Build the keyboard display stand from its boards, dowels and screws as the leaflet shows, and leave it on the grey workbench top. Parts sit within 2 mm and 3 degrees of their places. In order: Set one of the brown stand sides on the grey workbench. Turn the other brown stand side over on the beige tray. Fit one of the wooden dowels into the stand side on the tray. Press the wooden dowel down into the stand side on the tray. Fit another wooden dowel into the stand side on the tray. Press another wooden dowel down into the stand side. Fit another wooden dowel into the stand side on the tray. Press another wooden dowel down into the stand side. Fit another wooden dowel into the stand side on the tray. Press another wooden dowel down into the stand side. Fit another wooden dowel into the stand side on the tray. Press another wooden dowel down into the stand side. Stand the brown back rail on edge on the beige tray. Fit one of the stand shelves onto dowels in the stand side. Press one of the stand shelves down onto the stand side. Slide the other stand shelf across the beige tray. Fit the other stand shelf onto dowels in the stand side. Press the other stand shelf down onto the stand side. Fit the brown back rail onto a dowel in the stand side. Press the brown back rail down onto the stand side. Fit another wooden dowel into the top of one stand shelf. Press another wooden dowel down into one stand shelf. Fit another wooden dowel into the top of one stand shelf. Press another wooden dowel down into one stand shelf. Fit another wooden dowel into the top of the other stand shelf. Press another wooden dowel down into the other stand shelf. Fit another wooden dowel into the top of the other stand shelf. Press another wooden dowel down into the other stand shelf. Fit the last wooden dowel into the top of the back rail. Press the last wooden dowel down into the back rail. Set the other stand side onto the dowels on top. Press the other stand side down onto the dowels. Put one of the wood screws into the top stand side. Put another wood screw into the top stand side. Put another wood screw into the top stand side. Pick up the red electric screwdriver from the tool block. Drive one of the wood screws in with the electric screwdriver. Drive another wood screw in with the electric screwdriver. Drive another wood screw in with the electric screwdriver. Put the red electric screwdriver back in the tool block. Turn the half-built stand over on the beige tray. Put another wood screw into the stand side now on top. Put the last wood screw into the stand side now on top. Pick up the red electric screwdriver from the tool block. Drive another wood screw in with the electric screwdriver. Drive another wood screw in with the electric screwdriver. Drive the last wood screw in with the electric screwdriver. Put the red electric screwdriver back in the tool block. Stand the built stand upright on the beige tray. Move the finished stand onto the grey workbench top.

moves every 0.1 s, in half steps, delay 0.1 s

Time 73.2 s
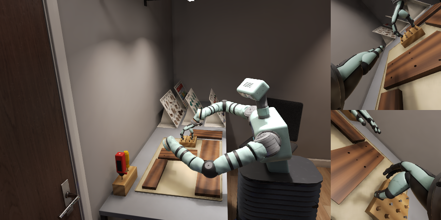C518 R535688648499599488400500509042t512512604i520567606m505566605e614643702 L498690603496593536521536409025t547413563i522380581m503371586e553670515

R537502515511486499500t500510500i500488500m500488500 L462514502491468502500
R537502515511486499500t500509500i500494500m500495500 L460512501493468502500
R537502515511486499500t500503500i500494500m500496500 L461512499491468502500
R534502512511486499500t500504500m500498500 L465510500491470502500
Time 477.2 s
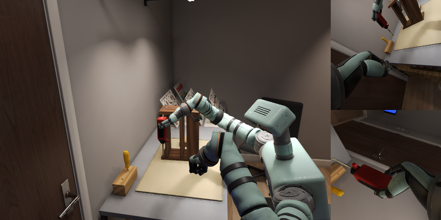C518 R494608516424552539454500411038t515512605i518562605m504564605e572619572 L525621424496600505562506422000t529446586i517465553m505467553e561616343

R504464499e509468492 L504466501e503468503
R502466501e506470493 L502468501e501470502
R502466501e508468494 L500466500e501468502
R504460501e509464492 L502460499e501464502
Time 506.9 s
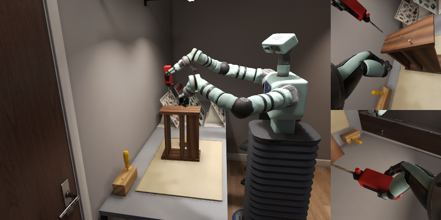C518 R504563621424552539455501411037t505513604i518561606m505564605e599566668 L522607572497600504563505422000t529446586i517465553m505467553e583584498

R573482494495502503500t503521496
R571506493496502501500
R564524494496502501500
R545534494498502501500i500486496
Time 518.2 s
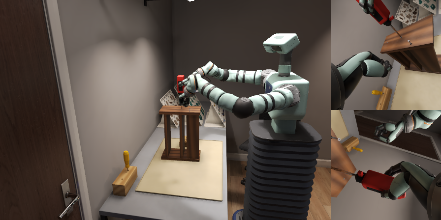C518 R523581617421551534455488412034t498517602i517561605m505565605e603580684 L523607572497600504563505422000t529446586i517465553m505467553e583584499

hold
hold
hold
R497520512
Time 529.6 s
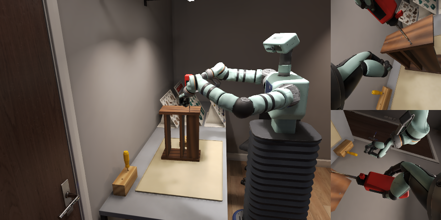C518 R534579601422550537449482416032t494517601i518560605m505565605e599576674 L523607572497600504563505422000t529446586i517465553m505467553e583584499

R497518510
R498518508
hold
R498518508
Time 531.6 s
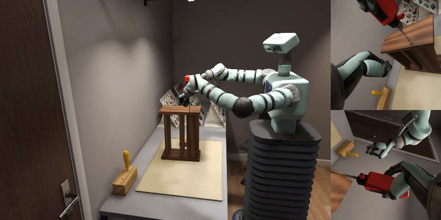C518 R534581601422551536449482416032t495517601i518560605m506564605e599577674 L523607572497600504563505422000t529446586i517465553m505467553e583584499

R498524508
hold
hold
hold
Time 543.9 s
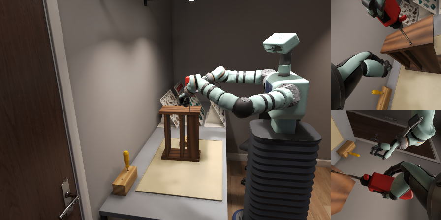C518 R535585602422550536449481416033t494517601i517560605m504565605e600581676 L523607572496600504563505422000t529446586i517465553m505467553e583584499

hold
hold
R493524510
hold
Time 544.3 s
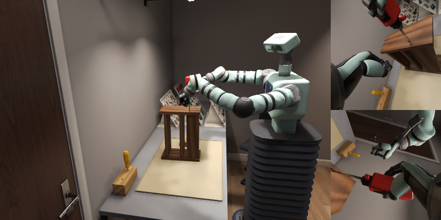C518 R535585602421550536450481416033t493517601i517560605m503565605e600581676 L523607572496600504563505422000t529446586i517465553m505467553e583584499

R495524509
R495524509
hold
hold
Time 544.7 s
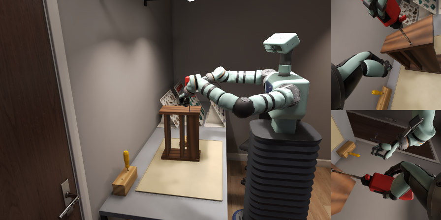C518 R535586602421550535450481415033t493517601i517560605m503565605e600581676 L523607572497600504563505422000t529446586i517465553m505467553e583584499

hold
R495524511
hold
hold
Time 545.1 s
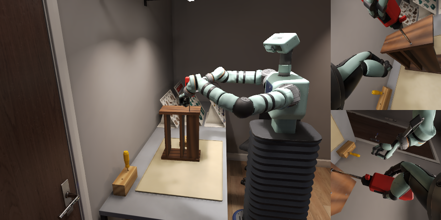C518 R535586602421550535450481415033t493517601i517560605m503565605e600581677 L523607572497600504563505422000t529446586i517465553m505467553e583584499

R495522509
hold
hold
hold
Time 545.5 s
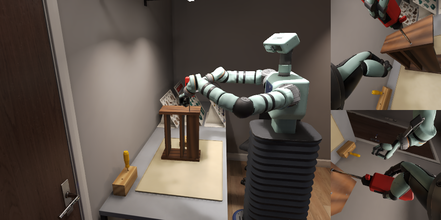C518 R535586602421550536450482415033t493517601i517560605m503565605e600582676 L523607572497600504563505422000t529446586i517465553m505467553e583584499

hold
hold
hold
hold
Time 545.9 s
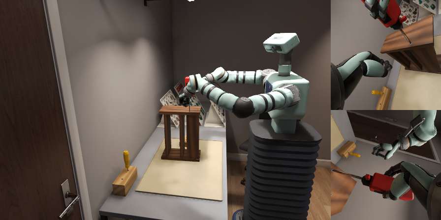C518 R535587602421550536450482415033t493517601i517560605m503565605e600582677 L523607572497600504563505422000t529446586i517465553m505467553e583584499

hold
hold
hold
hold
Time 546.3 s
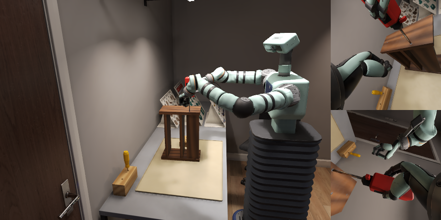C518 R535587602421550536450482415033t494517601i517560605m503565605e600582676 L523607572497600504563505422000t529446586i517465553m505467553e583584499

hold
hold
hold
hold
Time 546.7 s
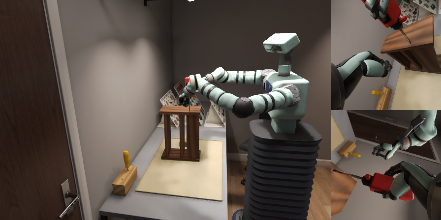C518 R535587602421550536450482415033t494517601i517560605m503565605e600582676 L523607572497600504563505422000t529446586i517465553m505467553e583584499

hold
hold
hold
hold
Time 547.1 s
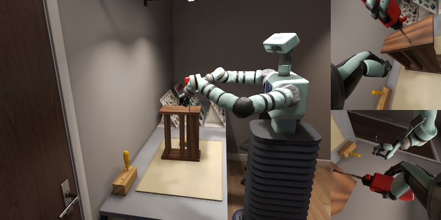C518 R535587602421551536450482415033t494517601i517560605m504565605e600582676 L523607572497600504563505422000t529446586i517465553m505467553e583584499

hold
hold
hold
hold
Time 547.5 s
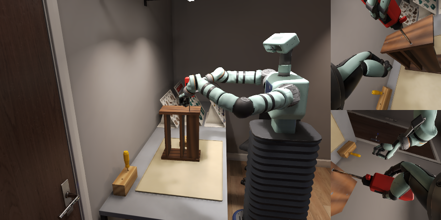C518 R535587602421551536450482415033t494517601i517560605m504565605e600582677 L523607572497600504563505422000t529446586i517465553m505467553e583584499

hold
hold
hold
hold
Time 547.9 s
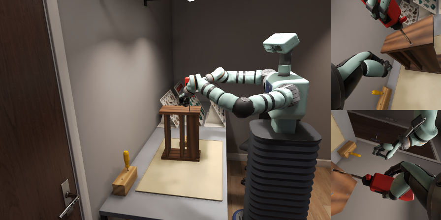C518 R535587602422551536450482415033t494517601i517560605m504565605e600582676 L523607572497600504563505422000t529446586i517465553m505467553e583584499

R498520508
R498524508
hold
hold
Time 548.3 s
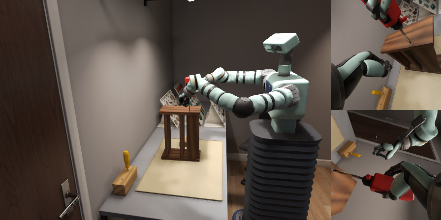C518 R535587602421550536450482415033t493517601i517560605m503565605e600582676 L523607572496600504563505422000t529446586i517465553m505467553e583584499

hold
hold
hold
R495524509
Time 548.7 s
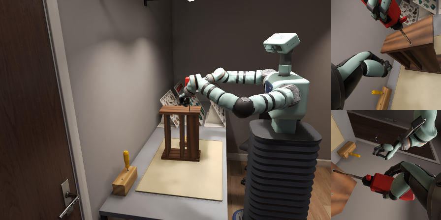C518 R535587602421550535450481415033t493517601i517560605m503565605e600582677 L523607572497600504563505422000t529446586i517465553m505467553e583584499

hold
hold
hold
hold
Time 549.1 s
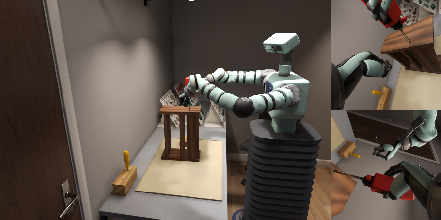C518 R535587602421550535451481415033t493517601i517560605m503565605e600582677 L523607572496600504563505422000t529446586i517465553m505467553e583584499

hold
R495524511
hold
hold
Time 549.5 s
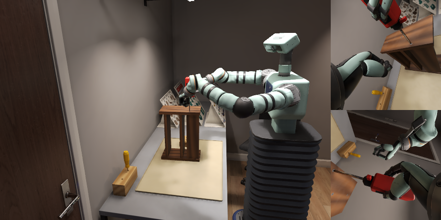C518 R535588602421550535450481415033t493517601i517560605m503565605e600582677 L523607572496600504563505422000t529446586i517465553m505467553e583584499

hold
R495526509
R495528509
hold
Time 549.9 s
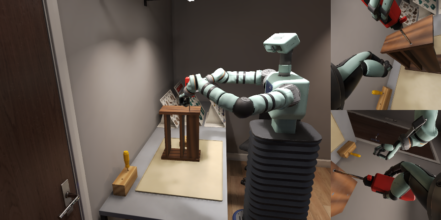C518 R535588602421550536450481415033t492518600i517560605m503566605e600583677 L523607572496600504563505422000t529446586i517465553m505467553e583584499

hold
R493526510
hold
hold
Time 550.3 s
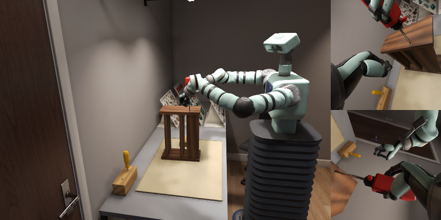C518 R535588602421550536450481415033t492518600i517560605m503566605e600583677 L523607572496600504563505422000t529446586i517465553m505467553e583584499

hold
hold
R496516505
R499508502
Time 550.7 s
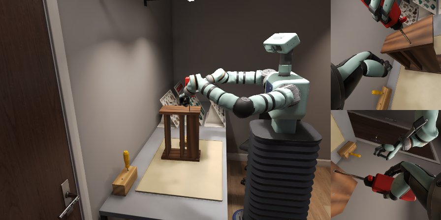C518 R535588602421550535450481415033t492518600i517560605m503566605e600583677 L523607572496600504563505422000t529446586i517465553m505467553e583584499

R499500502
R499494504
R503490505
R505488504
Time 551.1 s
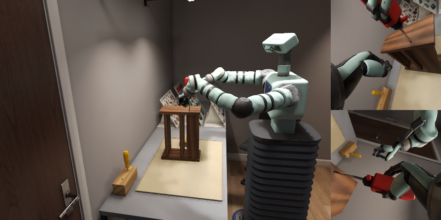C518 R535587601422551537449483416033t495517601i518560606m504565605e599582675 L522607573497600504563505422000t529446586i517465553m505467553e583584499

R508486502e498486493
R508480502e500484500
R506474502e499484496
R504466501e501482498
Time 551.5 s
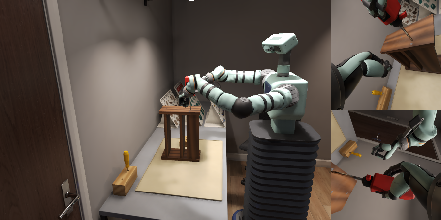C518 R535584602423551538448484416032t495517601i519559605m505564606e599578674 L523607573497600504563505422000t529446586i517465553m505467553e583584498

R504464501e501482498
R504464501e502480501
R504476501
hold
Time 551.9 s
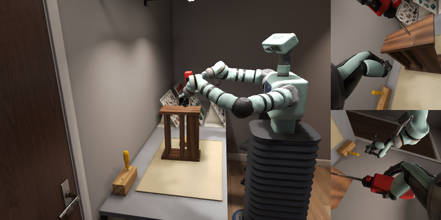C518 R535577601423551538448484416032t494517601i519559605m505564606e599574674 L522607573497600504563505422000t529446586i517465553m505467553e583584498

hold
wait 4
R503496503
hold
hold
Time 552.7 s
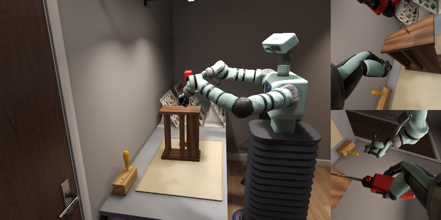C518 R535578602423551538448484416032t494517601i519559605m505564606e599574674 L523607573497600504563505422000t529446586i517465553m505467553e583584498

hold
R491484533497502503500t522547477i498466483m499479492 L526474495
R479472565t520542483i498470487m499481494 L547452489
R476468576497502503500t519536489i498474490m499484495 L555442489
R476466576496504505500t518529493i498479493m499487496 L557440489
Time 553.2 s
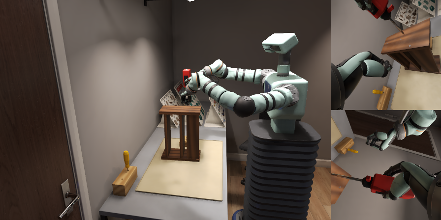C518 R531574610423551538447483417032t494517601i519559606m505564606e602574681 L528601571496600504563505422000t529446586i517465553m505467553e586579494

R476466576496506505500t517527495i498480494m499488497 L556442487
R474468574495504503500t513525495i499481494m499489497 L553444484
R473470571495504503500t509525495i499482495m500491498 L552444486
R473468573496504505500t505525495i499483495m500493498 L554444486
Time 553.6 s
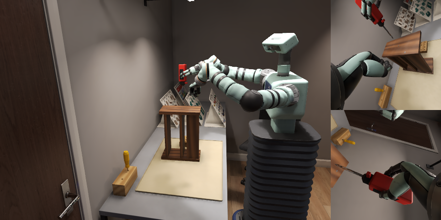C518 R525568627423550539445478419036t502513603i518560606m504563606e606573690 L540589568496600504563505422000t529446586i517465553m505467553e592572488

R474468574496504505500t504524495i499484495 L554442486500502500500
R474466574497504503500t503523495 L556442487
R474466574497504503500i499485496 L556444485
R478470569496504505500t504522496 L552446486
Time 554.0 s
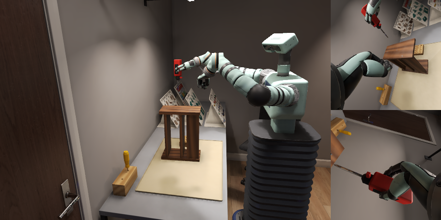C518 R518563641423550540444475421036t500513603i519560606m504563606e609572694 L550579565495600504562506422000t529446586i517465553m505467553e596566485

R488480542 L533464493
Ri498486496m500493498
hold
Rt505521497
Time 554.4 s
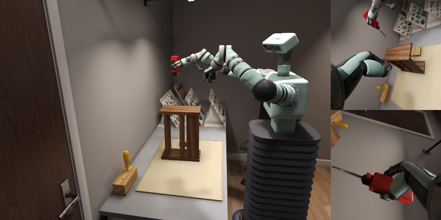C518 R515559651422549540443473423035t498513602i519559606m505563606e611571697 L557572563496600504562506422000t529446586i517465553m505467553e600562483

R504496499
hold
R508494500 L508496500
L508496500
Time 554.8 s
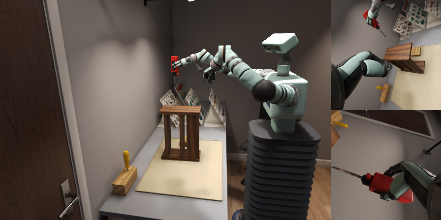C518 R514559650422549540443473423035t498513602i518559606m505563606e611571697 L556572563496600504562505422000t529446586i517465553m505467553e600562483

hold
Ri499487497m500494498 L504496501
hold
hold
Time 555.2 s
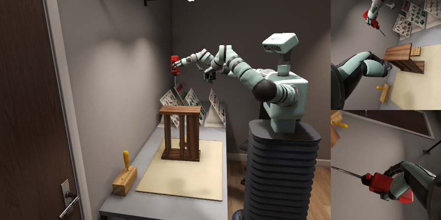C518 R515559650422549540443473423035t498513602i518559606m505563606e611571697 L557572563496600504562505422000t529446586i517465553m505467553e600562483

B500502500
B500507500
B500514500
B501522500
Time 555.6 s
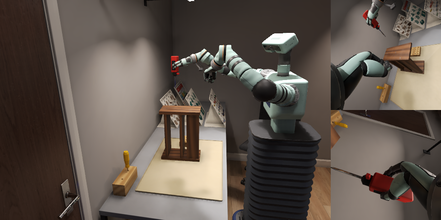C518 R515559650422549540443472423035t498514603i519559606m505563606e611571696 L557571563496600503562505422000t529446586i517465553m505467553e600562481

B501529500
B501536500
B501543500
B502549500
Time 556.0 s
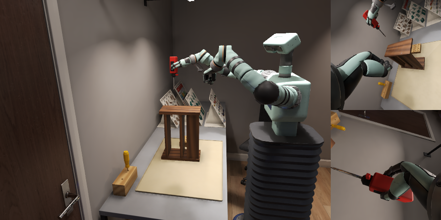C518 R511559635422549540443473423035t498514602i519559606m505563606e607571678 L553571548496600504562505422000t529446586i517465553m505467553e596562464

B502553501
B502557501
B502562500
B502565500
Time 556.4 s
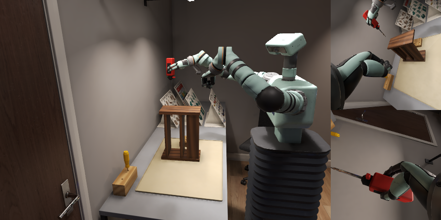C518 R506559614422549540443473423035t498514602i519559606m505563606e602571660 L548571527496600504562505422000t529446586i517465553m505467553e591562446

B502567500
B502569501
B502570501
B502569500
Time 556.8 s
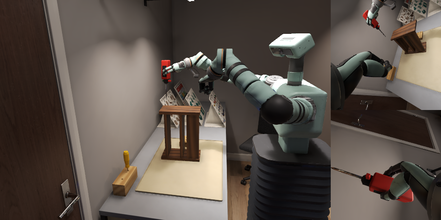C518 R499559585422549540443473422035t498514602i519559606m505563606e595571631 L542572497496600504562505422000t529446586i517465553m505467553e585562417

B502568500
B502567500
B502564500
B502560500
